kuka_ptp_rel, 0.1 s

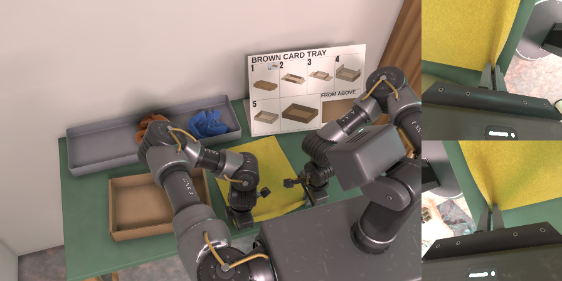R joints 89 11 -123 119 -62 -20 -78, 388 -118 15, 7 0 -100, 100 5 7, 7. L joints 87 12 -121 122 -66 -23 -72, 374 123 15, 8 0 -100, -100 -1 -8, 6. Torso joints 802. Base. Camera -175 339 1203, 59 -14 -79, -26 -96 -2

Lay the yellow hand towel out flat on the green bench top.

R: PTP_REL {A1 0.37, A2 0.31, A3 0.26, A4 0.18, A5 0.05, A6 0.43, A7 -0.19}
R: GRIP(7.5)
L: PTP_REL {A1 0.37, A2 0.20, A3 0.30, A4 0.10, A5 -0.01, A6 0.67, A7 0.09}
L: GRIP(7.4)
